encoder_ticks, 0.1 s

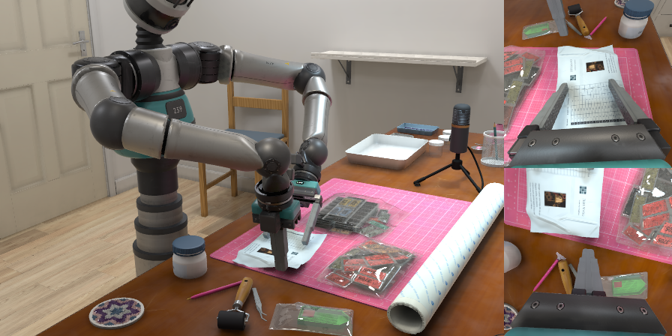R joints 84 40 -99 78 -81 71 -63, 473 -164 44, -4 19 -98, 99 15 -1, 0. L joints 79 43 -115 102 126 -15 119, 395 -16 26, 13 -78 -62, -99 -16 0, 80. Torso joints 170. Camera 984 -990 549, -54 78 -31, 83 56 -3
3005,2506,917,2935,1123,2859,1328,0,2948,2534,737,3206,3481,1872,3400,80,170

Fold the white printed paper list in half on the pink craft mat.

3004,2505,912,2941,1111,2853,1337,0,2935,2532,743,3197,3480,1872,3391,80,171
